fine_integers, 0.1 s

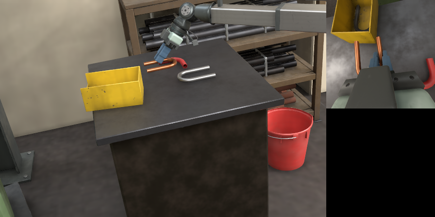R 1079 179 854, 46 48 -75, 72 -69 0, 15. Camera 128 1426 1490, 54 -69 -48, -83 -55 -13
107917,17933,85423,-24857,-10549,-9461,1453

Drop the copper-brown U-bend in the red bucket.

106765,15268,85522,-24843,-10531,-9465,148
